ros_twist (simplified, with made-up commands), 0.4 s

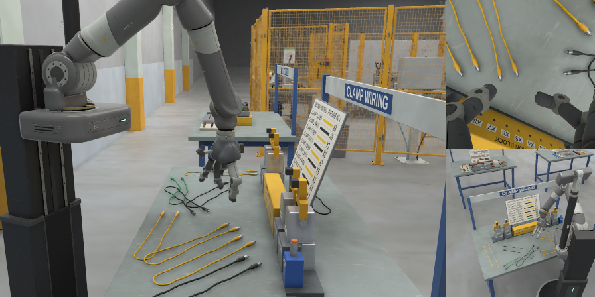R 447 244 974, -1 0 -100, -76 65 1, 60, tips 0 -52 175, 30 122 160, 0 31 160, -30 121 160. Base. Camera 933 -948 1409, -37 90 -22, 92 38 0

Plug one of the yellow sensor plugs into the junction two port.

twist: {linear: {x: 0.010, y: -0.039, z: -0.124}, angular: {x: -0.01, y: 0.00, z: 0.07}}
gripper: {position: 0.030}
thumb: {thumb_x: 0.000, thumb_y: 0.040, thumb_z: -0.041}
index: {index_x: 0.000, index_y: 0.000, index_z: 0.000}
middle: {middle_x: 0.000, middle_y: -0.018, middle_z: 0.000}
ring: {ring_x: 0.000, ring_y: 0.000, ring_z: 0.000}
cmd_vel: {linear: {x: 0.000, y: 0.000}, angular: {z: 0.000}}
